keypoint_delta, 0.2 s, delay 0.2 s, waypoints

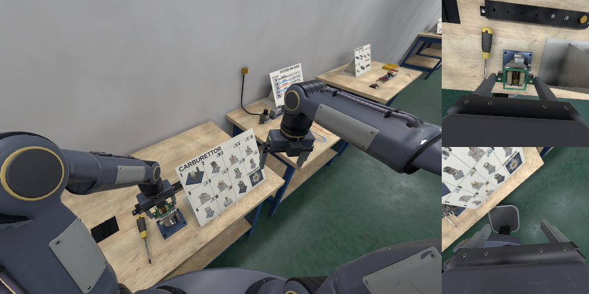R 188 402 349, 0 100 0, 100 0 6, 110. L -224 619 311, 0 100 0, 79 0 61, 83. Base. Camera 771, 0 69 73, 100 0 0

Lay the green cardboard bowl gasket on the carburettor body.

R500500500 L500507500496501496502501503 B500500500
